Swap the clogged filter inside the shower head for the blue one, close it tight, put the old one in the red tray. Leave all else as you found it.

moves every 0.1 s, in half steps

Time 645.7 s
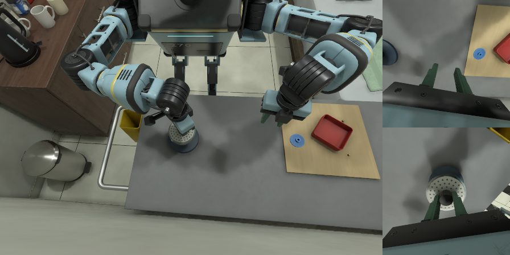C566 R482654311501600500437500577029e412609343 L554637309500600500597500474039e611602358

R497496497500402502500e502502498
R498496498500402500500
R498496498500402500500
R499496496498402500500e500502500
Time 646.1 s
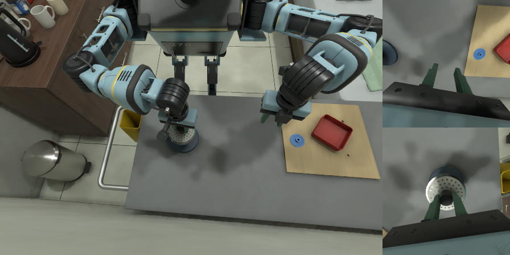C566 R482654311500600501401500513029e412611342 L554637310500600500597500474039e611602358

R499494496500402500500
R499494496500402500500
R500494498498400500500e500500500
R504494499498408500500
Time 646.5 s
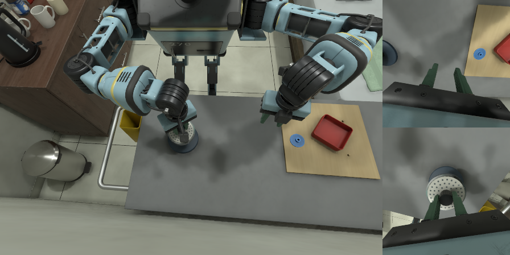C566 R481654311500600501418500442029e412612342 L554637309500600500597500474039e611601358

R504494499500444500500
R504494499500480498500
R504494501498496498500
hold
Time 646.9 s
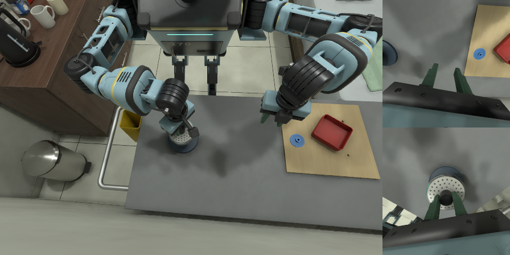C566 R481654311499600501436500423029e412612342 L554637309500600500597500474039e611601358

hold
R504496499
R504500499500502500514
R504500499500502500513
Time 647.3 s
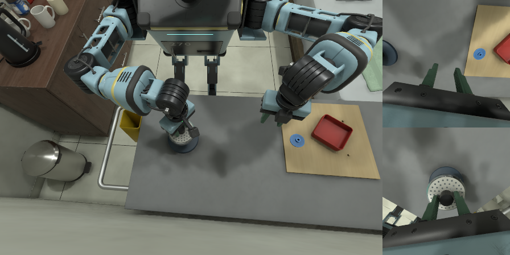C566 R482654311499600501436500423042e412612342 L554637310500600500597500474039e611601358

hold
hold
R500500500500508500500
R500500500500544500500
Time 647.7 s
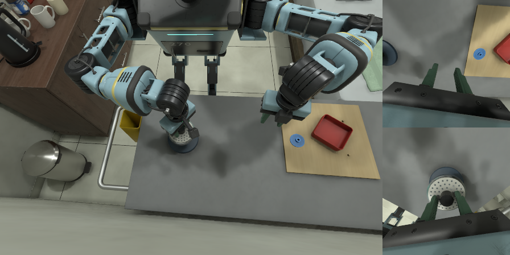C566 R482654311499600501431500428042e413612342 L554637309500600500597500474039e611601358

R500500500500584500500e496496501
R500500500498602500500
R500500502500606500500e498490502
R500496502500604500500
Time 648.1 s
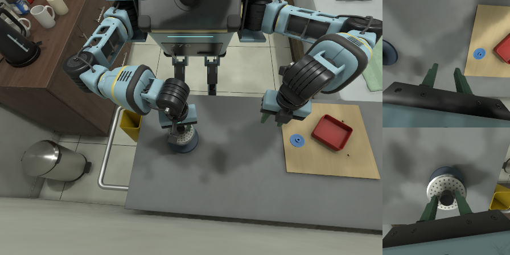C566 R482654311500600501400500496042e412611342 L554637309500600500597500474039e611602358

R500500500500606500500
R500502500500606500500e500492500
R500500500500606500500
R500498500500606500500
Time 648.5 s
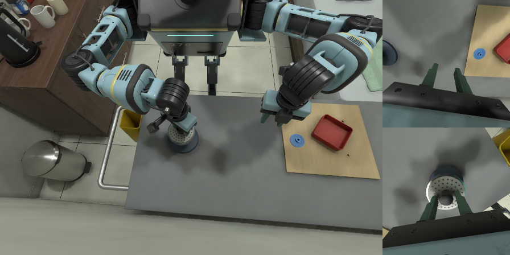C566 R481654311500600500428500569042e412609343 L554637309500600500597500474039e611602358

R500500500500606500500e500490502
R500500498500604500500
R500498500500606500500
R500502502500606500500e500490502
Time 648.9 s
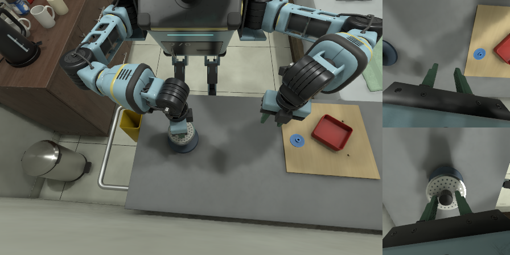C566 R481654311500600500500500600042e412608343 L554637309500600500597500474039e611602358

R500500500500606500500
R500498500500606500500
R500498500500604500500e502486502
R500500500500604500500
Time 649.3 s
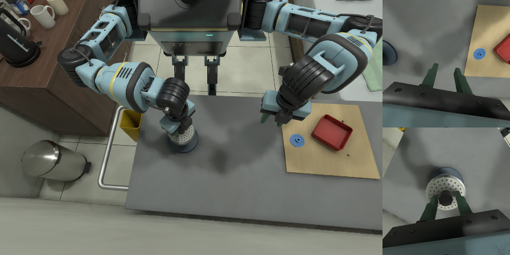C566 R481654311500600499571501570042e412605344 L554637309500600500597500474039e611602358

R500500500500606500500
R498502500500606500500e499486504
R500502500500604500500
R500500500500604498500
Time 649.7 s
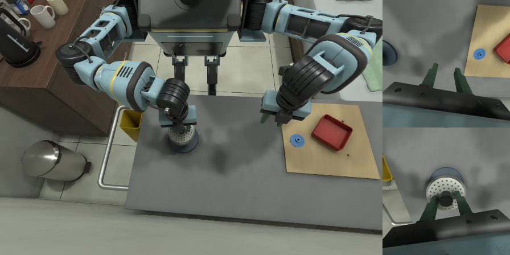C566 R481654311499600500600501507042e412603344 L554637309500600500597500474039e611602358

R500498500500606498500e499484504
R500500500500606500500
R502500500500606500500
R500500500500604500500e501484504
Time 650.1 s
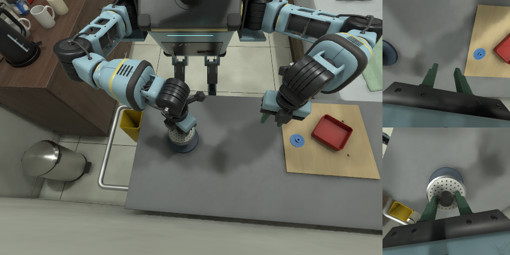C566 R482654311500600500567500426042e412600345 L554637309500600500597500474039e611602358

R500500500500606500494
R500500500500606500500
R500500500500598500500e503482505
R500498500500560500500
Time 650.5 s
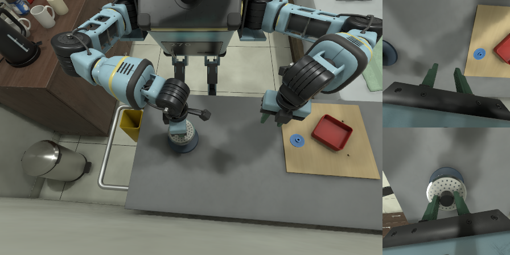C566 R482654311500600500500500400036e413596346 L554637309500600500597500474039e611602358

R500500500500520500500
hold
hold
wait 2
R498500500500500500503
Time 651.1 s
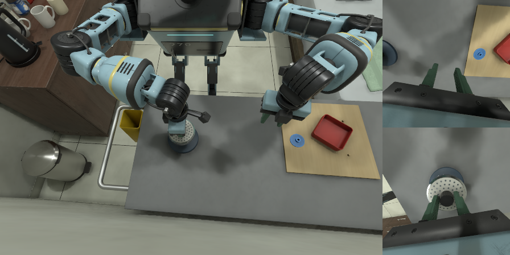C566 R482654311500600500496500400036e413595346 L554637309500600500597500474039e611602358

R494500499500500500464
hold
hold
hold
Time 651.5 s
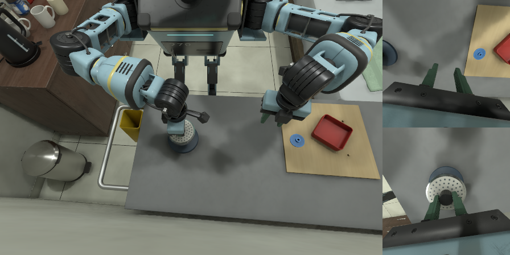C566 R481654311500600500496500400029e412595346 L554637309500600500597500474039e611602358

hold
hold
R500500500500458500500
R500500500500416500500
R500500500500402500500e497514497
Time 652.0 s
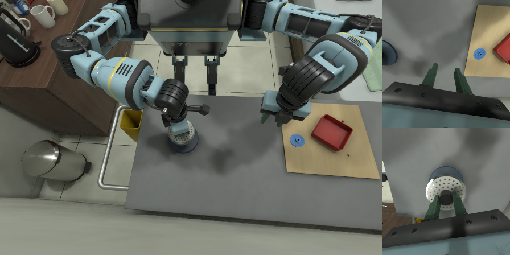C566 R481654311500600500536500407029e412597345 L554637309500600500597500474039e611602358

R500500500500402500500
R500500502500402500500
R500500502500402500500e497512497
R500500502500402500500
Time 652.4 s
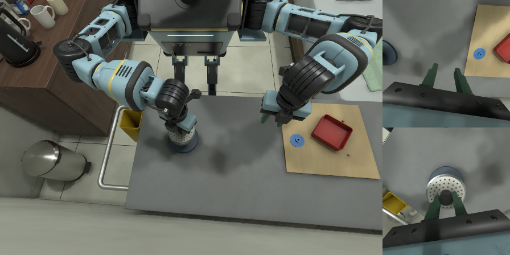C566 R481654311500600500590500456029e412600345 L554637309500600500597500474039e611602358

R497500503500402500500
R497500503500402500500e496510499
R497500503500402500500
R497500503500402500500
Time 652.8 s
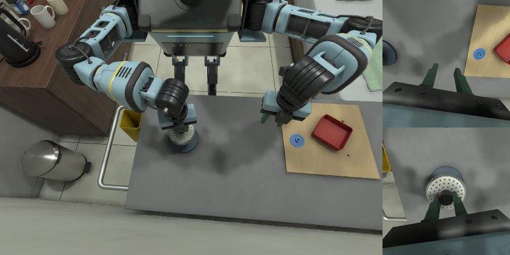C566 R481654311500600499596500528029e411603344 L555637309500600500597500474039e611602358

R495500503502402500500e498510498
R496500501502400502500
R496500501500400502500
R496500501500402502500e500508498
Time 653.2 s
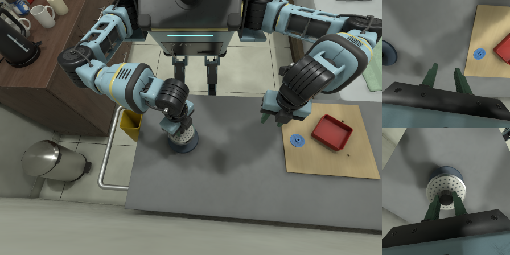C566 R481654311501600500550500586029e411606343 L555637309500600500597500474039e611602358

R496500501500402502500
R496500501500402502500
R494500501500402502500e498506500
R494500499500402500500
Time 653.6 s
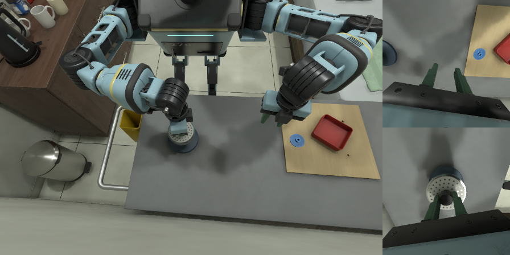C566 R481654311501600500478501598029e411608343 L555637309500600500597500474039e611602358

R494500499500402500500
R494500499500402502500e500504500
R496500499500402502500
R497500497500404502500
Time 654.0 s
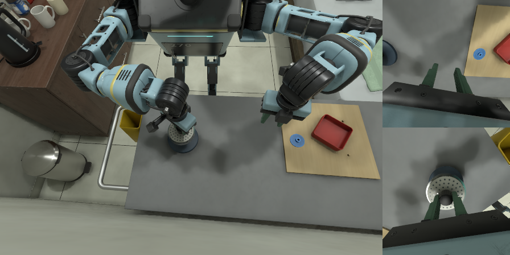C566 R481654311501600500418500557029e412610343 L555637309500600500597500474039e611602358

R496498497500402500500e500502500
R496500497500400500500
R497500495500402500500
R497500495498402500500e498504500
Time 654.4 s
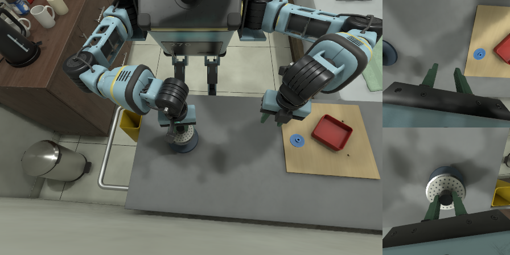C566 R481654311500600501401500485029e412611343 L554637310500600500597500474039e611602358

R499500496498404500500
R499500496500402500500
R499500496500408500500
R499500496500444500500e500500500
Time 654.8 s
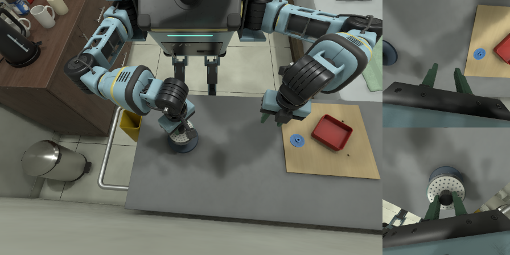C566 R481654311500600501433500426029e412613342 L554637310500600500597500474039e611602358

R501500496500482500500
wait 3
R501498496
R501496496
R500494498
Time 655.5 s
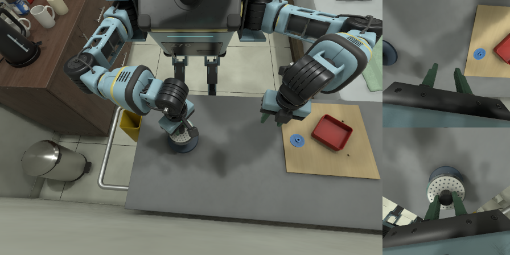C566 R481654311500600501436501423029e412612342 L554637310500600500597500474039e611602358

R500494498498500500500
hold
hold
R500496498
R500500498498502500515
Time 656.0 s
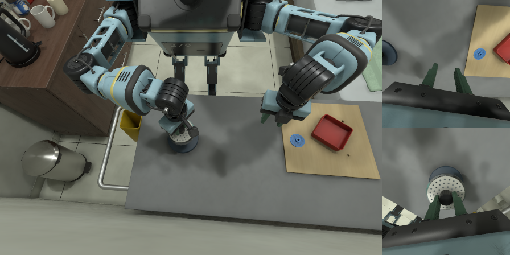C566 R481654311499600501436500423029e412612342 L554637309500600500597500474039e611602358

R498500498500502500513
hold
hold
R502500500498508500500
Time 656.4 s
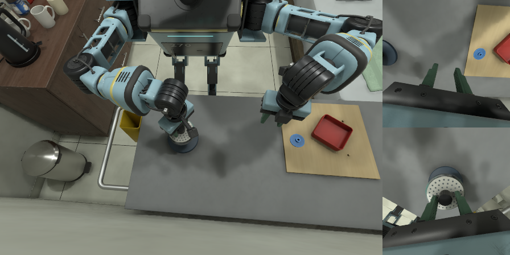C566 R481654311500600501436500423042e412612342 L554637309500600500597500474039e611602358

R500500500498544500500
R500500500500584500500e498494502
R500500500500602500500
R500500498500606500500
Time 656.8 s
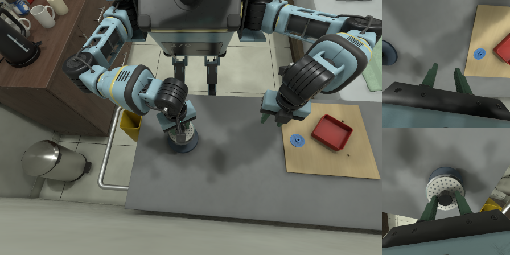C566 R481653311500600500406500466042e411611343 L554637309500600500597500474039e611602358

R500502500500606500500e498490502
R500500500500606500500
R500498500500604500500
R500500500500604500500e500492502
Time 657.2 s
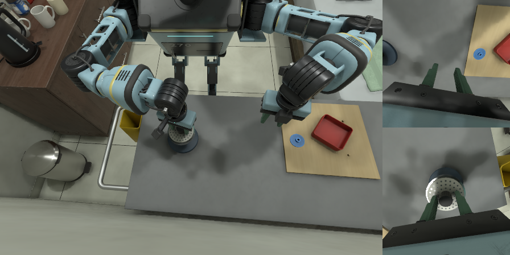C566 R481654311500600500410500544042e411610343 L554637310500600500597500474039e611602358

R500500500500606500500
R500500500500606500500
R500500500500606500500e500490502
R500500500500606500500
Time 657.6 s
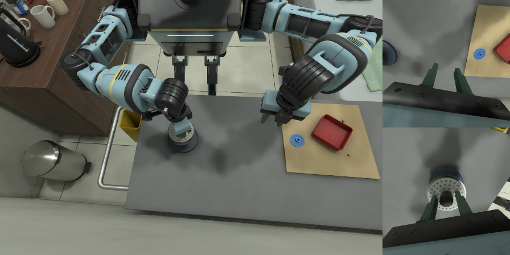C566 R481654311500600500470500595042e411608343 L554637309500600500597500474039e611602358

R500500500500606500500e500490502
R500502500500606500500
R500498500500606500500e499484504
R500500500500604500500
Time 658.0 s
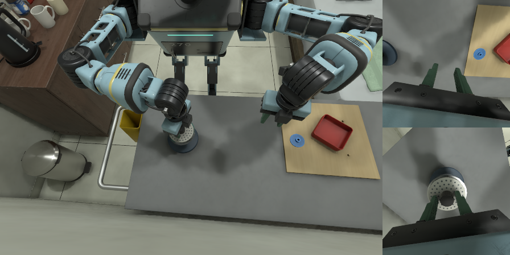C566 R481654311500600500548500588042e411606344 L554637309500600500597500474039e611602358

R500500500500604500500
R500500500500606498500e500488502
R500500500500606500500
R500500500500606500500
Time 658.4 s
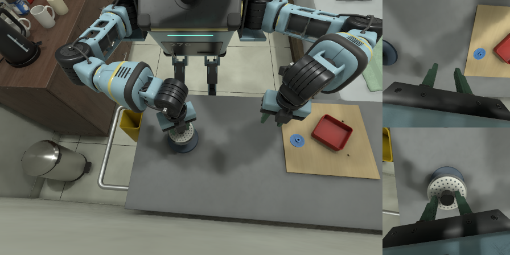C566 R481653311500600500596500527042e411603344 L554637309500600500597500474039e611602358

R502502502500606500500e499488504
R500500500500606500500
R500498500500606500500
R500500500500606500500e499482506
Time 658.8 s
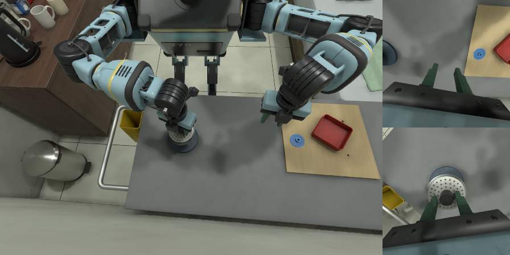C566 R481654311499600500586501449042e412601345 L554637309500600500597500474039e611602358

R500500500500604500500
R500498502500604500494
R500500500500606500500e503482505
R498500500500598500500
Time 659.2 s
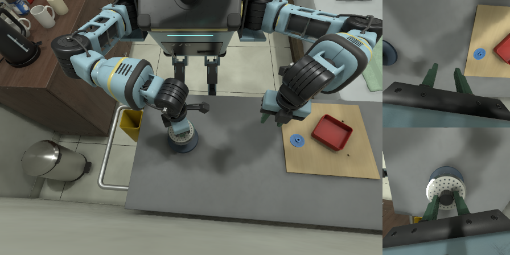C566 R481654311499600501524501403036e412597346 L554637309500600500597500474039e611602358

R500500500498562500500
hold
R500500500500502500500
hold
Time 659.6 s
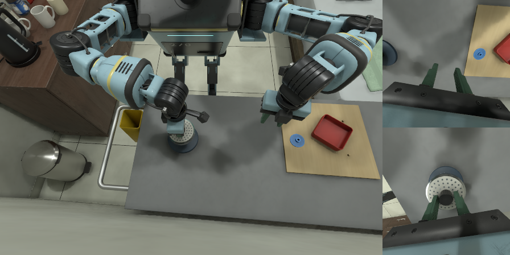C566 R481654311500600500496500400036e412596346 L554637309500600500597500474039e611602358

R500500500500500500464
hold
R502500500
hold
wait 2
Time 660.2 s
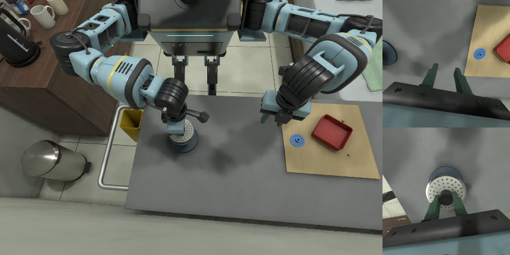C566 R481654311500600500496500400029e412596346 L554637309500600500597500474039e611602358

R502500500500458500500
R502500500500416500500
R502498500500402500500e499512496
R502498500500402500500
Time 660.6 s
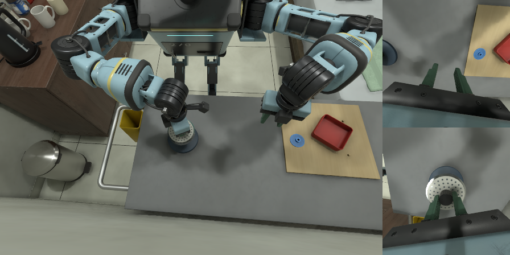C566 R481654311499600500544500410029e412598345 L554637309500600500597500474039e611602358

R502500500500400500500
R502500502500398500500e498512498
R502500502500400500500
R502500502500400500500
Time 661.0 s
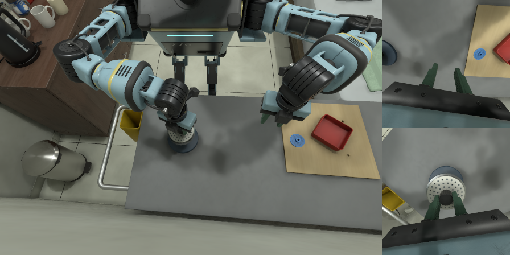C566 R481654311500600500590500455029e412601345 L554637309500600500597500474039e611602358

R501500504500400500500e498510498
R499498504500400500500
R499500504500400500500
R498500502502402500500
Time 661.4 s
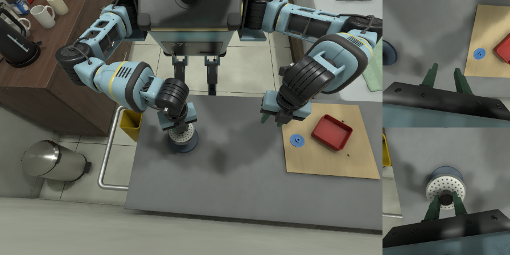C566 R481654311500600499593500537029e411604344 L555637309500600500597500474039e611602358

R498500502500400500500e500508498
R498500502500400500500
R496500501500402502500
R496500501500402502500e500506498
